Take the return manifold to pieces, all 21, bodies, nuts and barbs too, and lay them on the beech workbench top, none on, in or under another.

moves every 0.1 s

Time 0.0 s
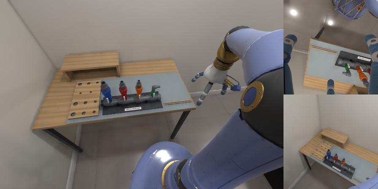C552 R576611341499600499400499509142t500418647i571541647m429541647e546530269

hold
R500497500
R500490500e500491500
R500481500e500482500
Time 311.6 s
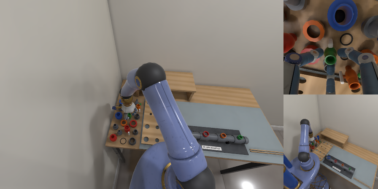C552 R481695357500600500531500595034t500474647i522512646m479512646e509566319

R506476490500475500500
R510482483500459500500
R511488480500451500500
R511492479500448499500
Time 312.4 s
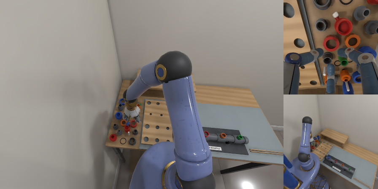C552 R489684343500600501419500559035t500474647i522512646m478513646e524554315

R511495480500449500500t500491500i508505500m493504500
R511494480500449500500t500486500i512507500m488507500
R511494479500449499500t500484500i515509500m485509500
R511494479500448499500t500485500i515508500m486508500
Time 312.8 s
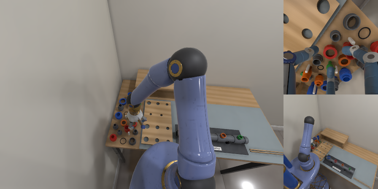C552 R493682334500600501401500488060t500461647i532519646m467519647e532551313

R511494479499449499500i510506500e523497499
R512494480499449499500
R512495480500449500500
R511495480500450500500
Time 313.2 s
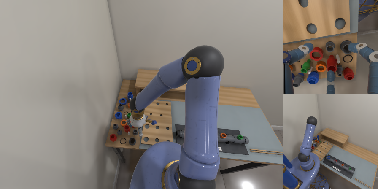C552 R498679326500600500436500424080t500452647i542524646m458524646e541549312

R510495480500451500500
R510495482500457499500
R506497489500473499500
R502499496
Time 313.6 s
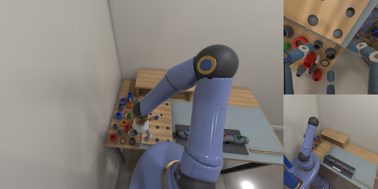C552 R502678319500600501487501401081t500451647i542524646m458524646e546547310

R500500500499498500500
hold
hold
R500500500500501500500
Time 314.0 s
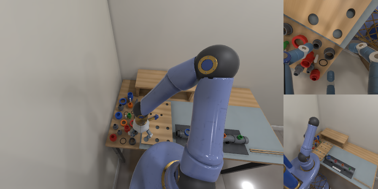C552 R502678319500600500491500400081t500451647i542524646m458524646e546547310

B500496500
B501490500
B501482500
B501474500
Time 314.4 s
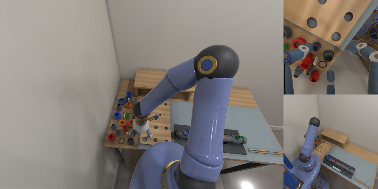C552 R502678319500600500490500400081t500451647i542524646m458524646e547547310

B501467500
B502460500
B502454500
B502448500
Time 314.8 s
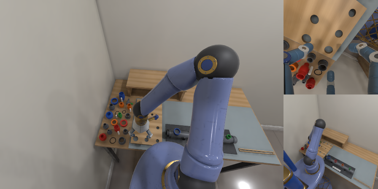C552 R502678319500600500490500400081t500451647i542524646m458524646e547547310

B502445500
B503440501
B503438500
B503436500
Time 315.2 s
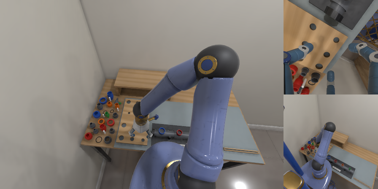C552 R502678319500600500490500400081t500451647i542524646m458524646e546547310

B503435500
B503435500
B503436500
B502439500
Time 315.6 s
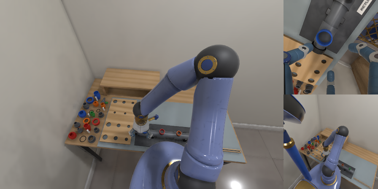C552 R502678319500600500490500400081t500451647i542524646m458524646e546547310

B502441500
B502445500
B503450500
B502456501
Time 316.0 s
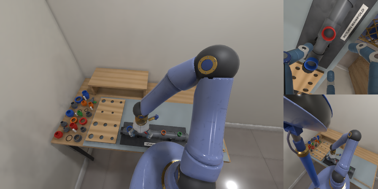C552 R502678319500600500490500400081t500451647i542524646m458524646e546547310

B502462501
B501469500
B501476500
B500484500
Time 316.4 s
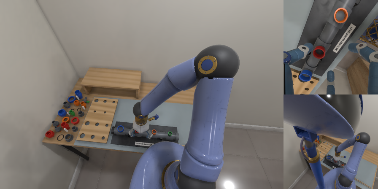C552 R502678319500600500490500400081t500451647i542524646m458524646e546547310

B500492500
hold
hold
hold
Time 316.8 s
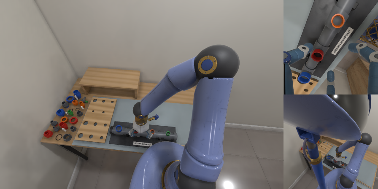C552 R502678319500600500490500400081t500451647i542524646m458524646e547547310

R503509499
R505519499
R505528499
R504533499
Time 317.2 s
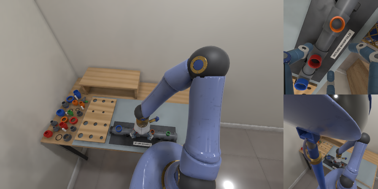C552 R503685318500600500490500400081t500451647i542524646m458524646e543551314

R502536499
R501535500
R501528500
R500521499
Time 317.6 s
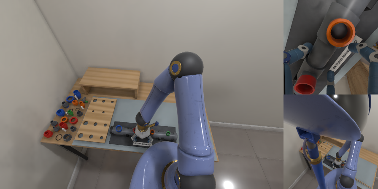C552 R504698318500600500490500400081t500450647i542524646m458524646e534561323

R500511500
hold
hold
Rt500503500i498498500m503499500
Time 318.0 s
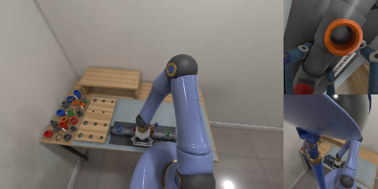C552 R504702318500600500490500400081t500451647i542524646m458524646e533563325

Rt500505500i496497500m504498500
Rt500505500m504498500
Rt500505500i496498500m504497500
R500500499t500500499i496498500m504497500
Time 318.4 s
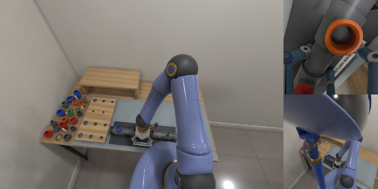C552 R504702318500600500490500400072t500455647i538522646m463521646e533563325

Rt500499500i496498500m504498500
Ri496498500m504498500
Ri496498500m504498500
Ri496498500m504498500
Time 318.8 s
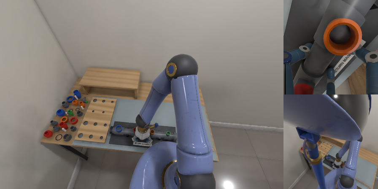C552 R504702318500600500490500400066t500453647i534519646m467519647e533563325

Ri496498500m504498500
Ri496498500m504498500
Ri496498500m504498500
Ri496498500m504498500
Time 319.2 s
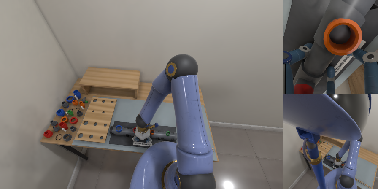C552 R504702318500600500490500400060t500453647i529517646m472517646e533563325

Ri496498500m504497500
Ri496497500m504497500
Ri496497500m504497500
Ri496497500m504498500
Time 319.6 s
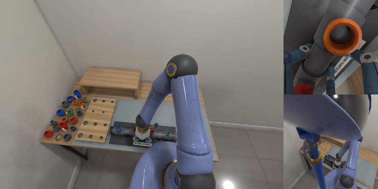C552 R504702318500600500490500400052t500453647i525514646m476514646e533563325

Ri496498500m504498500
Ri496498500m504498500
Ri496498500m504498500
Ri496498500m504498500
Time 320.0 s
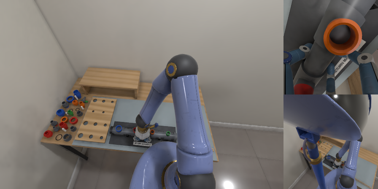C552 R504702318500600500490500400046t500453647i520512646m481511647e533563325

Ri496498500m504498500
Ri496498500m504498500
Ri496498500m504497500
Ri496497500m504497500
